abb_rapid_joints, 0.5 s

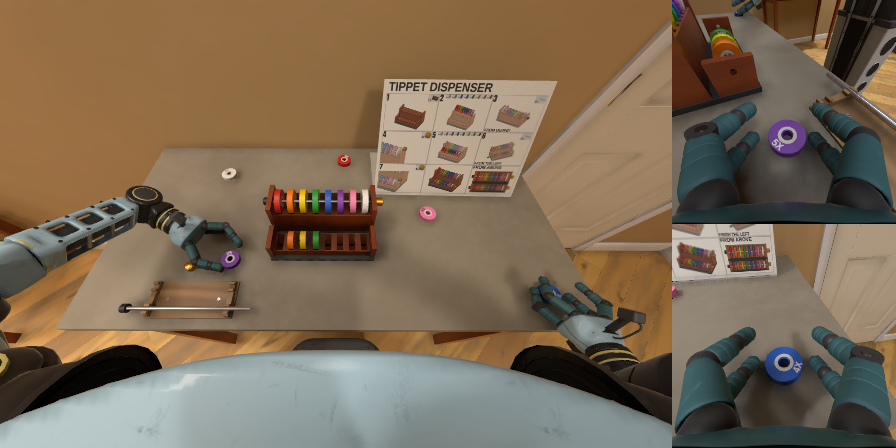R joints 74 133 -139 123 -102 -34 -103, 261 -503 34, 91 -17 -38, -18 -98 0, 58, tips 19 -37 131, 19 37 131, -19 37 131, -19 -37 131. L joints 50 68 -78 79 143 -90 -31, 350 270 32, -39 -83 -40, -90 43 0, 57, tips 19 37 131, 19 -36 131, -19 -37 131, -19 37 131. Torso joints 709. Base. Head 0 58. Camera 120 0 545, 53 0 -85, 0 -100 0
T_ROB_R: MoveAbsJ [73.5,133.0,-138.6,123.4,-101.6,-34.5,-103.2], vmax, fine, tool0;
T_ROB_R: g_MoveTo 57.6;
T_ROB_R: Set_thumb [18.5,-37.1,131.1];
T_ROB_R: Set_index [18.6,36.8,131.1];
T_ROB_R: Set_middle [-18.6,36.6,131.1];
T_ROB_R: Set_ring [-18.6,-36.7,130.9];
T_ROB_L: MoveAbsJ [49.6,68.4,-78.4,79.3,143.0,-89.7,-31.3], vmax, fine, tool0;
T_ROB_L: g_MoveTo 57.0;
T_ROB_L: Set_thumb [18.6,36.7,131.5];
T_ROB_L: Set_index [18.6,-36.5,131.2];
T_ROB_L: Set_middle [-18.6,-36.7,130.9];
T_ROB_L: Set_ring [-18.6,36.5,131.4];
Set_torso [709.0];
Set_base [0.0,0.0,0.0];
Set_head [0.1,58.1];

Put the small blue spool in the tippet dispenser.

T_ROB_R: MoveAbsJ [71.6,131.0,-138.6,122.9,-99.9,-37.0,-103.8], vmax, fine, tool0;
T_ROB_R: g_MoveTo 35.9;
T_ROB_R: Set_thumb [18.5,-24.7,130.0];
T_ROB_R: Set_index [18.6,20.5,129.0];
T_ROB_R: Set_middle [-18.6,20.8,129.0];
T_ROB_R: Set_ring [-18.6,-20.3,128.9];
T_ROB_L: MoveAbsJ [49.8,68.6,-78.3,79.7,143.0,-89.7,-31.0], vmax, fine, tool0;
T_ROB_L: Set_thumb [18.6,36.9,131.5];
T_ROB_L: Set_index [18.6,-36.8,131.2];
T_ROB_L: Set_middle [-18.6,-37.1,130.9];
T_ROB_L: Set_ring [-18.6,36.9,131.4];
Set_torso [706.4];
